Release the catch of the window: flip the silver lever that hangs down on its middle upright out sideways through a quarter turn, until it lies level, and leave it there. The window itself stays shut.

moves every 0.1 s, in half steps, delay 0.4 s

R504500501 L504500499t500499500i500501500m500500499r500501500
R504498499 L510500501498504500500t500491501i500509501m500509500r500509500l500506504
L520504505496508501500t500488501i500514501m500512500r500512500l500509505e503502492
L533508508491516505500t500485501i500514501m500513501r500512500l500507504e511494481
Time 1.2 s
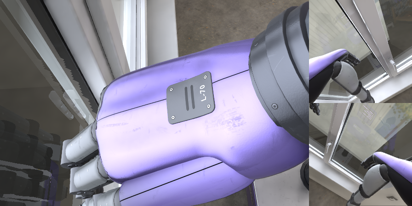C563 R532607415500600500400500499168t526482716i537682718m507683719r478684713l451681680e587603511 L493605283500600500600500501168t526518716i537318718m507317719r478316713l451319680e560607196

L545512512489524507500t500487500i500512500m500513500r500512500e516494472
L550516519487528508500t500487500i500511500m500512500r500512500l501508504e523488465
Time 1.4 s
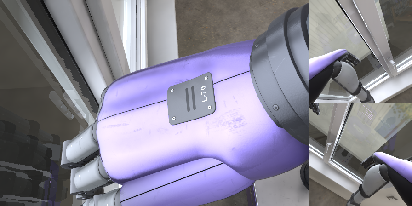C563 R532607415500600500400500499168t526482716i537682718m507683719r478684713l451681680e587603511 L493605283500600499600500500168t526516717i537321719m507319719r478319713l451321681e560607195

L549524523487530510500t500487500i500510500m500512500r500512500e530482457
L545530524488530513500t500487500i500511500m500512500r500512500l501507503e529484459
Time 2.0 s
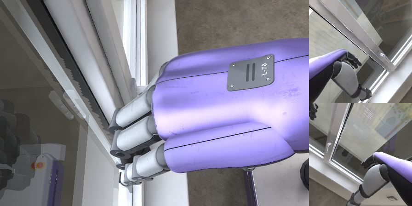C563 R532607415500600500400500499168t526482716i537682718m507683719r478684713l451681680e587603511 L505612287487598485595509472118t527489718i537346720m507344719r478343713l452335688e570599184

L516538530489524519500t500491500i500512500m500512500r500512500l500513500
L514540530489522521500t500491500i500512500m500512500r500512500
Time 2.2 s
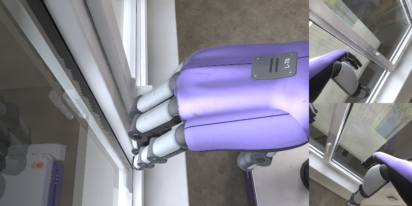C563 R532607415500600500400500499168t526482716i537682718m507683719r478684713l451681680e587603511 L508616290478596481591514461103t527482718i537353720m507352719r478351713l452341690e572597180

L512540530489522521500t500491500i500513500m500512500r500512500l500512500
L510540532487520521500t500491500i500513500m500512500r500512500l500513500
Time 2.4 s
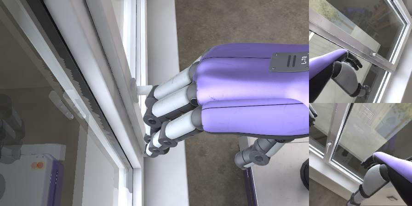C563 R532607415500600500400500499168t526482716i537682718m507683719r478684713l451681680e587604511 L510620293468592478586518452090t527476718i537360720m507359719r478359713l452348691e573599179

L506542533487520521500t500491500i500506500m500512500r500512500l500513500
L504542533487520523500t500491500i500506500m500505500r500505500l500512500e479558503
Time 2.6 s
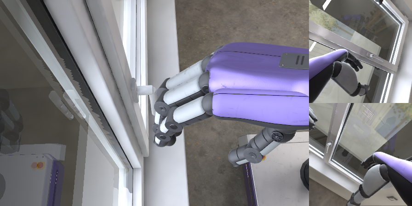C563 R532607415500600500400500499168t526482716i537682718m507683719r478684713l451681680e587604511 L510624296458588477579523444077t527471718i537368720m507367719r478366713l452358691e572602178

L502544531485520522500t500491500i500504500m500504500r500504500l500505500
L500546530485520522500t500496499i500507499m500502499l500505500
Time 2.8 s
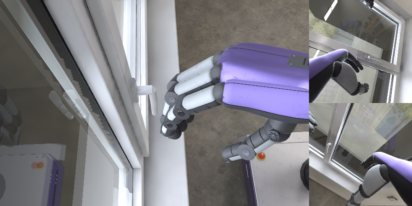C563 R532607415500600500400500499168t526482716i537682718m507683719r478684713l451681680e587603511 L510628300448582476573527437063t527465718i537376720m507375719r478374713l452366691e571604178

L498546532485520522500t500499500i500501500m500502500
L498544532485520522500t500496499i500503499m500501500
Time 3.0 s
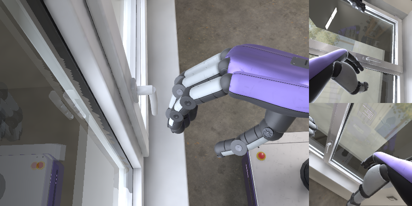C563 R532607415500600500400500499168t526482716i537682718m507683719r478684713l451681680e587603511 L510633303439575475565530430053t527460718i537379720m507381719r478381713l452373691e569608179

L496546532483518522500t501487498i500506499m500503500
L494548531483518520500t500498500i500501500m500501500
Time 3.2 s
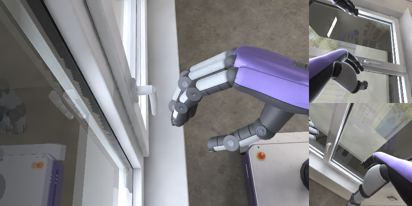C563 R532607415500600500400500499168t526482716i537682718m507683719r478684713l451681680e587603511 L509637307430567476557531424046t527455718i537383720m507382719r478382713l452376691e568612179

L492548531483518520500t500494499i500502499m500502499e495548493
L490548531483518522500t499506502i500495501m500498501e497544492
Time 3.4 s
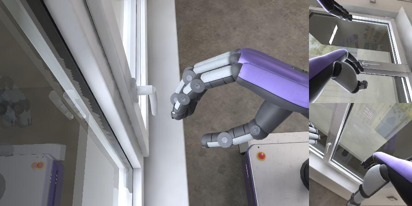C563 R532607415500600500400500499168t526482716i537682718m507683719r478684713l451681680e587603511 L507643311421556477546530417043t527453717i537385719m507383719r478382713l451378691e566616180

L488546531483520522500m500498500
L484548528481518520500i500496501
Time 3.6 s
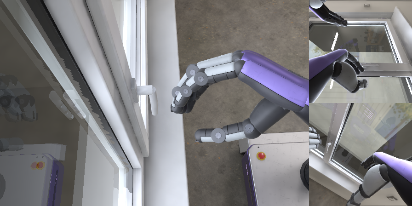C563 R532607415500600500400500499168t526482716i537682718m507683719r478684713l451681680e587603511 L506646314416550478540529413034t527447716i537388719m507385719r478382713l451378691e564621181

L478548527482518518500t500502500
L475546525482518518500
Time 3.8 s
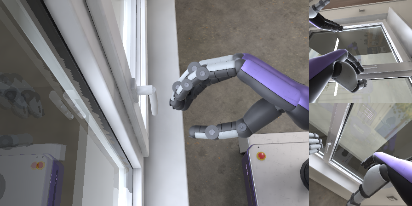C563 R532607415500600500400500499168t526482716i537682718m507683719r478684713l451681680e587603511 L504651317411540480532526409036t527448716i537387718m507385719r478382713l451378691e563624182

L471542520481518520500e511534479
L472538516484518518500e513528476
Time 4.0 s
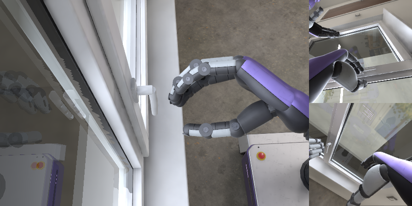C563 R532607415500600500400500499168t526482716i537682718m507683719r478684713l451681680e587603511 L502656321406531483524522405043t526452718i537384719m507383719r478382713l451378691e563629183

L470532512484516518500e514526474
L472536511484514514500e511526477
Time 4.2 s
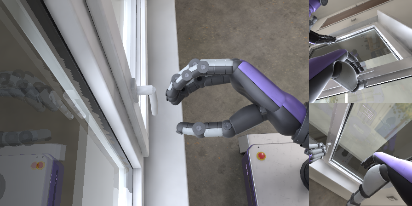C563 R532607415500600500400500499168t526482716i537682718m507683719r478684713l451681680e587603511 L499660324403522487517516403044t526453718i537383719m507383719r478382713l451378691e562633182

L471524508488512513500e510520485
L477524505491508507500e505514493
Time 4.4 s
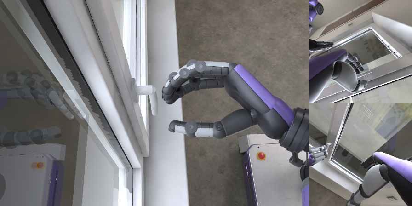C563 R532606415500600500400500499168t526482716i537682718m507683719r478684713l451681680e587603511 L495663327401513491510510401044t526453718i537383719m507383719r478382713l451378691e563635181

L481516504495504505500e501512496
L486516502498502502500
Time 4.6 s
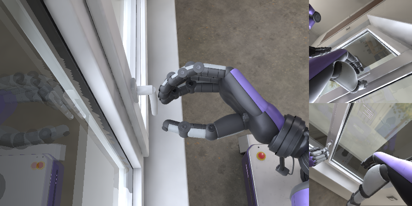C563 R532606415500600500400500499168t526482716i537682718m507683719r478684713l451681680e587603511 L492667328400506495505505400044t526453718i537383719m507383719r478382713l451378691e564638180

L489506505
L496502501500500500500
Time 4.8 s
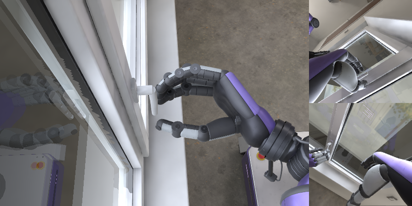C563 R532606415500600500400500499168t526482716i537682718m507683719r478684713l451681680e587603511 L489669329400501498502501400044t526453718i537383719m507383719r478382713l451378691e564639180

hold
L502498500
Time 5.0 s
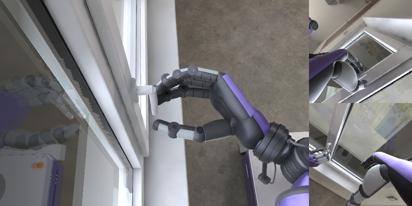C563 R532607415500600500400500499168t526482716i537682718m507683719r478684713l451681680e587604510 L487672330400500499501500400044t526453718i537383719m507383719r478382713l452378691e564641180

hold
hold
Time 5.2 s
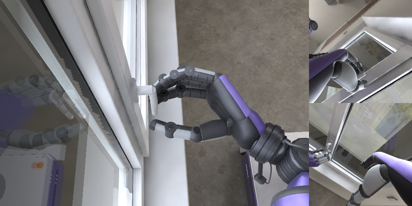C563 R532607415500600500400500499168t526482716i537682718m507683719r478684713l451681680e587604510 L487672330400500499501500400044t526453718i537383719m507383719r478382713l452378691e563642180

hold
hold
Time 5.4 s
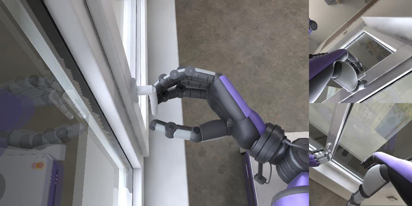C563 R532607415500600500400500499168t526482716i537682718m507683719r478684713l451681680e587604510 L487672330400500499501500400044t526453718i537383719m507383719r478382713l452378691e563642180

L506496501
hold
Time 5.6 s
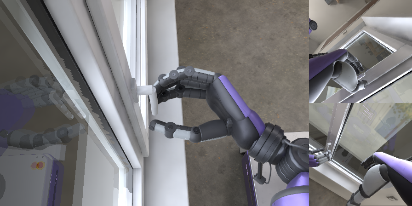C563 R532607415500600500400500499168t526482716i537682718m507683719r478684713l451681680e587604510 L487672330400500499501500400044t526453718i537383719m507383719r478382713l452378691e563641180

L504496501
hold
hold
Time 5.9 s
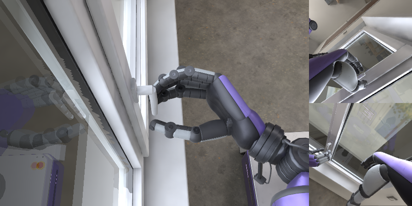C563 R532607415500600500400500499168t526482716i537682718m507683719r478684713l451681680e587604510 L487672330400500499501500400044t526453718i537383719m507383719r478382713l452378691e563641180

L500498502t500496500i500504500m500503500r500504500l500504500
L500496502t500495500i500505500m500504500r500505500l500505500
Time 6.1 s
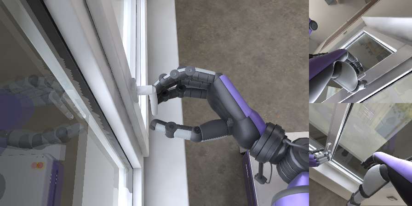C563 R532607415500600500400500499168t526482716i537682718m507683719r478684713l451681680e587604510 L487672330400500499501500400044t526453718i537383719m507383719r478382713l452378691e563641180

L500496502i500505500m500504500r500505500l500505500
Lt500496500i500505500m500504500r500505500l500505500
Lt500496500i500505500m500504500r500505500l500505500
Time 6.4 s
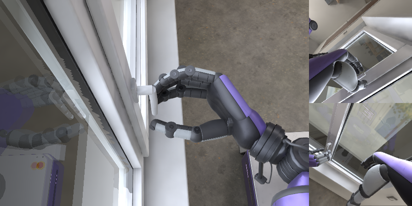C563 R532607415500600500400500499168t526482716i537682718m507683719r478684713l451681680e587604510 L487672330400500499501500400043t526453718i537384719m507383719r478383713l451379691e563641180

Lt500496500i500505500m500504500r500505500l500505500
Lt500496500i500505500m500504500r500505500l500505500
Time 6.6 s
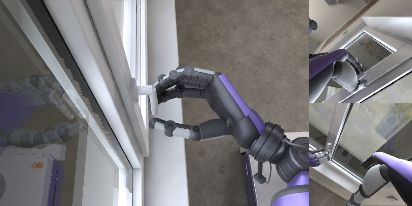C563 R532607415500600500400500499168t526482716i537682718m507683719r478684713l451681680e587604510 L486671330400500499501500400035t527449718i537388719m507386719r478387713l451383691e563641180

Lt500496500i500505500m500504500r500505500l500505500
Lt499496500i500506500m500504500r500505500l501505500
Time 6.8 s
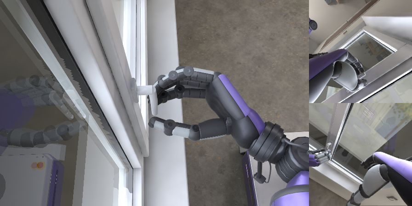C563 R532607415500600500400500499168t526482716i537682718m507683719r478684713l451681680e587604510 L486671330400500499501500400030t527447718i537391720m507389719r478390713l451386691e563641180

Lt499496500i500501500m500504500r500505500l501505500
Lt500496500m500504500r500505500l500505500
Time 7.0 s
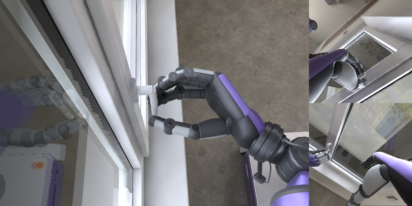C563 R532607415500600500400500499168t526482716i537682718m507683719r478684713l451681680e587604510 L486671330400500499501500400024t527444718i537395720m507392719r478394713l451390691e563641180

Lt500496500m500504500r500500499l500505500
Lt500496500m500499500r500499499l500505500
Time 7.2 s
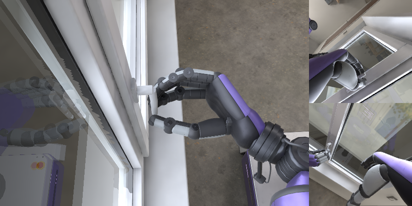C563 R532607415500600500400500499168t526482716i537682718m507683719r478684713l451681680e587604510 L486671331400500499501500400020t527442718i537396720m507394719r478396713l452392691e563641180

L502498500502500500500t500499500m500499500l500505500
L502498512510500499500t501491497i500507498m500503499r500501500l500500501
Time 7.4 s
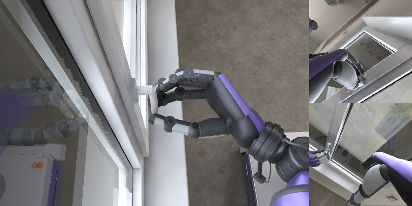C563 R532607415500600500400500499168t526482716i537682718m507683719r478684713l451681680e587604510 L486671331400500499501500400017t526439718i537396720m507396719r478398713l452395691e563641180

L500496528520500501500t502482494i500512496m500507498r500502499l500498500
L501492542528500502500t503471490i499515495m500508497r500503499l500498500e486570532
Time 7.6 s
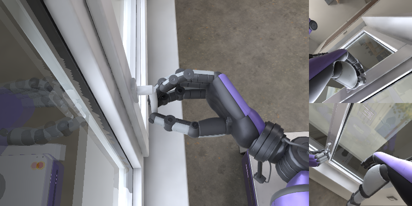C563 R532607415500600500400500499168t526482716i537682718m507683719r478684713l451681680e587604510 L486671331400500499501500400015t526437718i537396720m507396719r478397712l452399691e563641180

L503488555534502502500e487582541
L504482565538504505500i499505498e486586549
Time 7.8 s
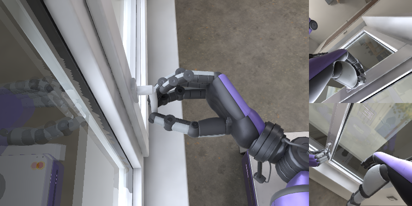C563 R532606415500600500400500499168t526482716i537682718m507683719r478684713l451681680e587604510 L486671332400501498502505400015t526440718i537400719m507398719r478397712l452400692e563643181

L503476569538504505500e487586553
L502468565538504505500e489578555
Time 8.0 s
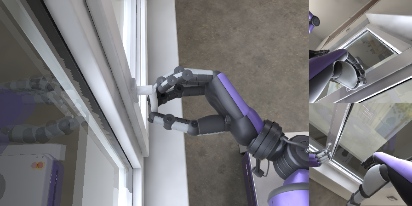C563 R532606414500600500400500499168t526482716i537682718m507683719r478684713l451681680e587604511 L486671333400501497503514401013t525444719i536407716m507402717r478399712l452399691e562650184

L502462561537506507500e493570556
L503460555537506509500e497568552
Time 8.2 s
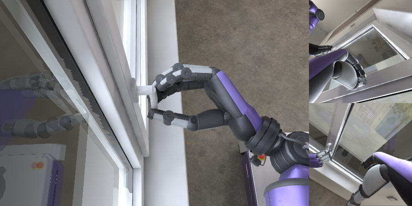C563 R532606414500600501400500499168t526482716i537682718m507683719r478684713l451681680e587603511 L486670338400502497504528404012t525444719i536407716m507403717r478400711l452399691e561659188

L504460547537504509500e499564550
L503458541537504507500e501560551
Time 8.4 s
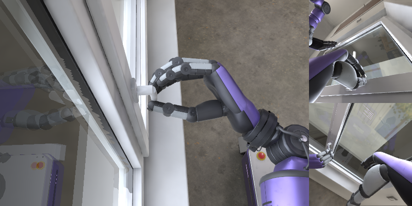C563 R532606415500600500400500499168t526482716i537682718m507683719r478684713l451681680e587603511 L485668344400503497504546411012t526445719i536408716m507404716r478400711l452399691e559667194

L503454537537504507500e501552551
L504452533537502509500e499546552
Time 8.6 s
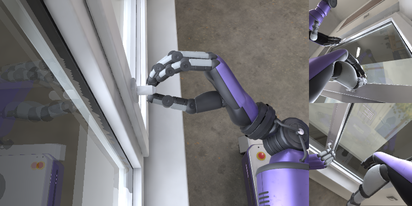C563 R532606415500600501400500499168t526482716i537682718m507683719r478684713l451681680e587603511 L485666347400503497504555417013t526445719i536408716m507404716r478400711l452399691e559675199

L504448531537502509500e501544555
L505446527537502507500e501538557
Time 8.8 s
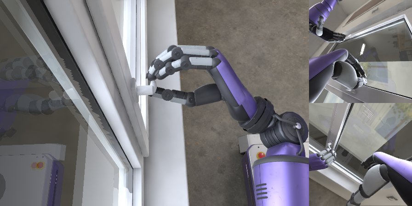C563 R532606415500600501400500499168t526482716i537682718m507683719r478684713l451681680e587603511 L485663349400503498504567426013t526445719i536408716m507404716r478400711l452399691e560682204

L505442523537502507500e500532559
L506442519537500509500e500530559
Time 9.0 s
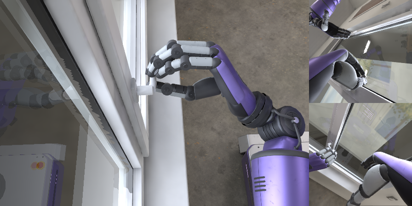C563 R532606415500600501400500499168t526482716i537682718m507683719r478684713l451681680e587603511 L485661352400503498504577436013t527445719i536408716m507404716r478400711l452399691e560688209

L504440515537500509500e500526559
L505440511539500507500e502524559
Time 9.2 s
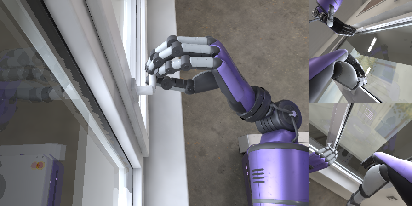C563 R532607415500600500400500499168t526482716i537682718m507683719r478684713l451681680e587603511 L485657354400503499504586448013t527445719i536408716m507404716r478400711l452399691e561693215

L505438507537498507500e501518557
L506444503531498506500e500512548
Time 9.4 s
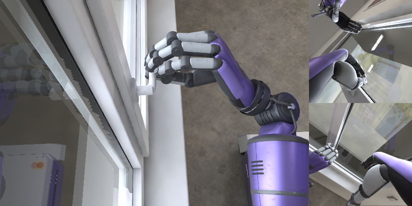C563 R532607415500600500400500499168t526482716i537682718m507683719r478684713l451681680e587603511 L485654355400503499503592461013t527445719i536408716m507404716r478400711l452399691e561697221

L506450499525498507500
L504446497521498507500
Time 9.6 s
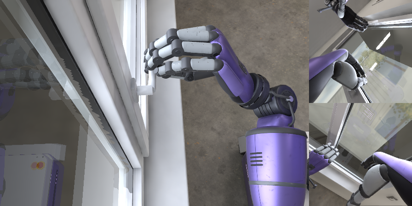C563 R532607415500600500400500499168t526482716i537682718m507683719r478684713l451681680e587603511 L485650356400503500503597476013t527445719i536408716m507404716r478400711l452399691e562701227

L504450497515498506500
L504462497
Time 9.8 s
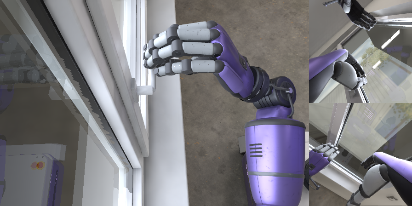C563 R532607415500600500400500499168t526482716i537682718m507683719r478684713l451681680e587603511 L485647356400503499503599488013t527445719i536408716m507404716r478400711l452399691e563703232

hold
Lt502463488
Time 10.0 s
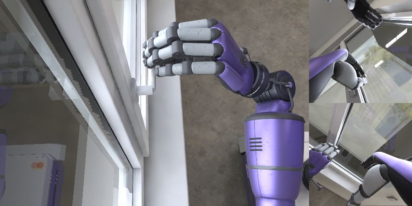C563 R532607415500600500400500499168t526482716i537682718m507683719r478684713l451681680e587603511 L485643356400503499503600498014t527446719i536408716m507404716r478400711l452399691e563705236

hold
L506478497t501472492i500502499
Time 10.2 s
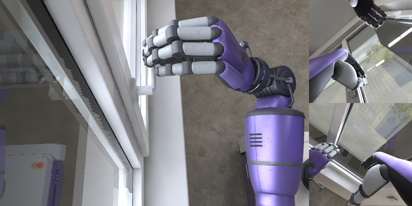C563 R532607415500600500400500499168t526482716i537682718m507683719r478684713l451681680e587603511 L485643356400503499503600499014t527446719i536409715m507404716r478400711l452399691e563705238

L506486497t500490498i500501500
L504492497t500501500i500499500m500499500r500499500l500499500
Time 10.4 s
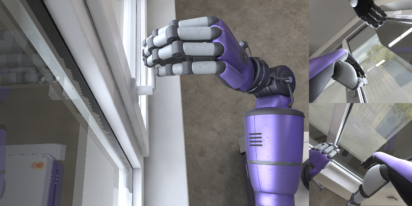C563 R532607415500600500400500499168t526482716i537682718m507683719r478684713l451681680e587603511 L485643356400503499503600499014t527446719i536409715m507404716r478400711l452399691e563705238

L504502499501500504500t500503500i500498500m500497500r500497500l500497500e499498492
L504512499t499503500i500497500m500496500r500496500l500496500
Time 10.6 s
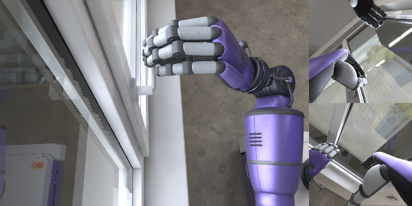C563 R532607415500600500400500499168t526482716i537682718m507683719r478684713l451681680e587603511 L485644356400502499502600499013t528446719i536408716m507404716r478400711l452399691e563706238

L504514501t499504500i500496500m500495500r500495500l500495500
L504512503t499508499i500486501m500486502r500488501l500484500
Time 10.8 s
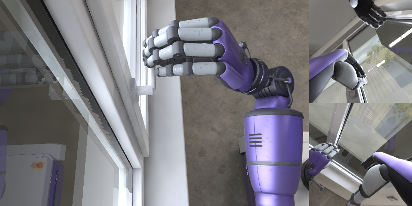C563 R532607415500600500400500499168t526482716i537682718m507683719r478684713l451681680e587603511 L485644356400501499501600499015t528447720i536408716m507404716r478400711l452399691e564706238

L506506501t499512498i500480501m500482502r500485501l500481500
L510502501t499516498i501467501m500482501r500476501l500483501
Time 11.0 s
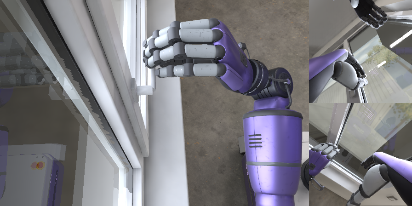C563 R532607415500600500400500499168t526482716i537682718m507683719r478684713l451681680e587603511 L485645355400500499500600500019t528449719i536404716m507401716r478397711l452396691e564706237

L522496501t499511499i501475501m500481501r500484500l500483500
L534496500t500506500i501488501r500489500
